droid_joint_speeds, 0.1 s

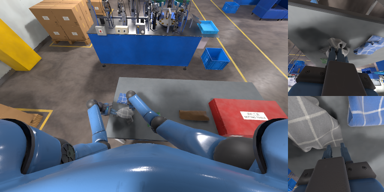R joints -37 29 53 0 -83 -50, 493 100 837, -1 0 -100, 100 -4 -1, 31. L joints 25 2 94 30 -104 67, 427 259 875, 6 -50 -86, 100 -3 9, 9. Torso joints 771. Base. Head 0 58. Camera 99 0 1682, 53 0 -85, 0 -100 0

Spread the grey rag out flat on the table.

[-0.01, 0.05, -0.23, -0.03, 0.22, 0.01, 0.68, 0.00, 0.00, 0.00, 0.00, 0.00, 0.00, 0.92, 0.000, 0.000, 0.000, 0.00, 0.00, 0.00]
